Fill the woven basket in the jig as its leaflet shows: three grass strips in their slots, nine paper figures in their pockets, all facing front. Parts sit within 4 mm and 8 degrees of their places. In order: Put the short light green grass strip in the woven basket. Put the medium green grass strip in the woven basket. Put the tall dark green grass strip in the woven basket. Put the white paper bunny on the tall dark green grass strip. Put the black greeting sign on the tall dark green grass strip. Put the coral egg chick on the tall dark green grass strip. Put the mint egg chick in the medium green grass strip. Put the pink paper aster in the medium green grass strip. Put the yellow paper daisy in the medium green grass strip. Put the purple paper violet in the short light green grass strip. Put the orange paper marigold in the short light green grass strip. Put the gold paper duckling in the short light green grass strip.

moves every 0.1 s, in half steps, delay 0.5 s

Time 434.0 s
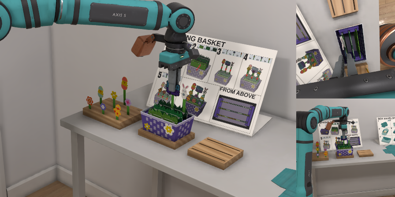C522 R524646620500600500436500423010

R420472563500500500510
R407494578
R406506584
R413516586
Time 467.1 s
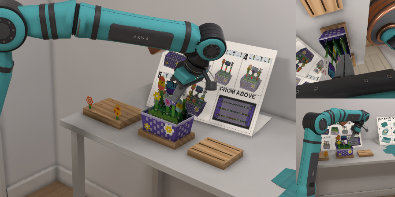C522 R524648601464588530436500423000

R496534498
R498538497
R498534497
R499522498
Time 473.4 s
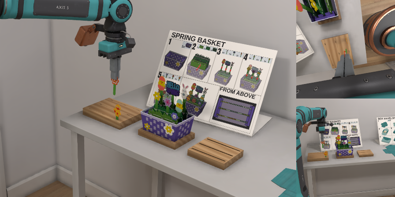C522 R481643632499600501436500423000

R583504437
R560508453
R535510470
R514508486
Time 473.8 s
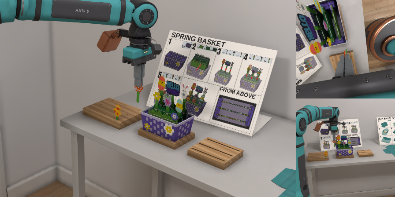C522 R501643618500600501436500423000

hold
hold
R499498498
hold
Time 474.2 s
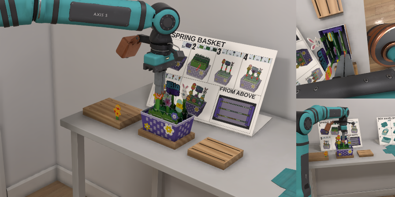C522 R514645609500600500436500423000

R501502502503500498500
R504508505509500493500
R507512505511500491500
R505514503
R504516505
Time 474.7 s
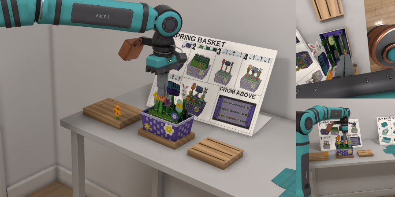C522 R514646608500600500436500423000

R500518503
R497522500
R496530498
R498536497
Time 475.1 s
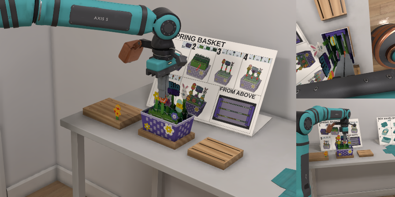C522 R516648609504600505436506423000

R498538497
R499528498
R497514500
hold
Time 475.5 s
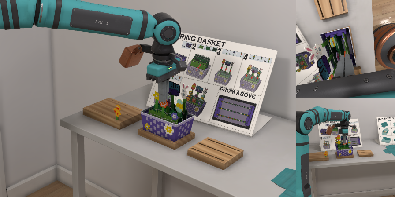C522 R516653610504600505436507423000

hold
hold
hold
hold
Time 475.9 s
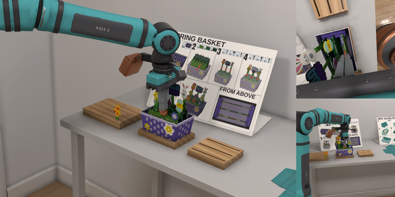C522 R516659609504600505436506423000

R496498498501498502514
R496498498501498502509
R499496498500500500500
R499488498
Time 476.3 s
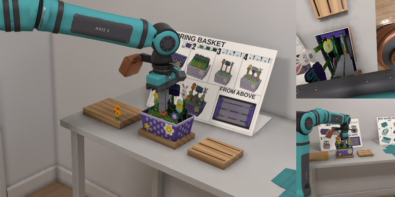C522 R516659609504600505436506423000

R496476501
R480466513
R458460531498500501500
R434470552495500504500
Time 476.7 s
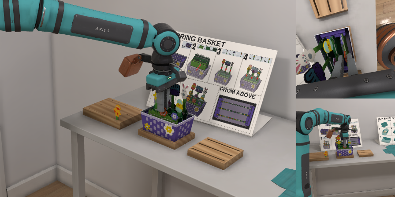C522 R516659609504600505436506423009

R414484565494500505511
R402502567494500505500
R396510562495500504500
R393520548
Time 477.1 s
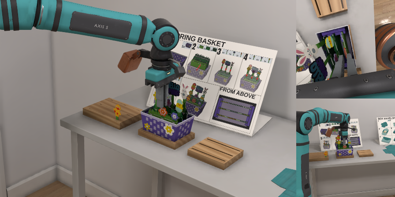C522 R513654612504600505436506423009

R396532539
R416546525
R442556517
R471554508
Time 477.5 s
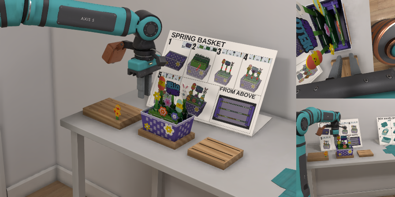C522 R496653624501600500436501423020

R487540503
R496520498
hold
hold
